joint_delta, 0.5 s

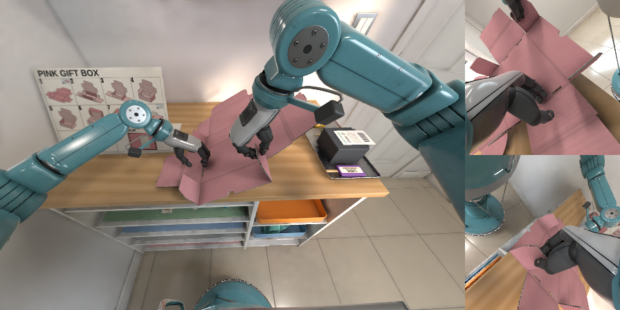R joints 99 27 -67 114 92 -97 -9, 411 -75 190, 19 -39 -90, -3 91 -40, 0, tips 15 41 123, 20 52 125, 6 53 125. L joints 72 39 -62 94 96 -69 -43, 502 107 47, 1 -7 -100, -4 100 -7, 30, tips 15 -26 124, 21 -75 127, 4 -68 126. Torso joints 259. Base. Camera 167 -3 452, 67 -3 -74, -4 -100 0

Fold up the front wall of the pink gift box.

R271769565610478718311500t504529484i499478488m499489494 L622377491307525432466497t500500500i500507499m500500500 B500500500
